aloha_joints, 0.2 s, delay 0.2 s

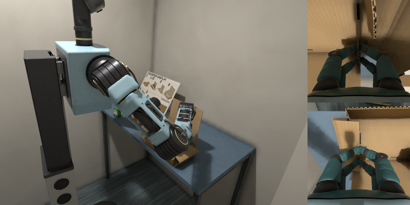R joints 32 37 -50 97 45 -88 -54, 462 -191 879, 7 1 -100, -12 99 0, 0, tips 19 -3 128, 19 5 131, -19 4 131, -19 -6 131. L joints 38 14 -72 85 21 -79 -18, 473 20 843, 35 3 -93, -9 100 0, 0, tips 19 5 129, 19 -6 130, -19 -3 129, -19 9 130. Torso joints 810. Base. Camera -121 -760 1457, 51 76 -39, 84 -54 6
[0.668, 0.248, -1.263, 1.485, 0.362, -1.384, -0.319, 0.00, 0.019, 0.005, 0.129, 0.019, -0.006, 0.130, -0.019, -0.003, 0.129, -0.019, 0.009, 0.130, 0.556, 0.651, -0.875, 1.691, 0.785, -1.539, -0.941, 0.00, 0.019, -0.003, 0.128, 0.019, 0.005, 0.131, -0.019, 0.004, 0.131, -0.019, -0.006, 0.131, 0.810, 0.000, 0.000, 0.000]

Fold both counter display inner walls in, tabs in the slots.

[0.669, 0.246, -1.264, 1.480, 0.362, -1.382, -0.320, 0.00, 0.019, -0.023, 0.108, 0.019, 0.035, 0.091, -0.019, 0.035, 0.093, -0.019, -0.032, 0.095, 0.545, 0.630, -0.891, 1.650, 0.763, -1.499, -0.947, 0.00, 0.019, 0.013, 0.119, 0.019, -0.027, 0.108, -0.019, -0.027, 0.109, -0.019, 0.025, 0.110, 0.810, 0.000, 0.000, 0.000]
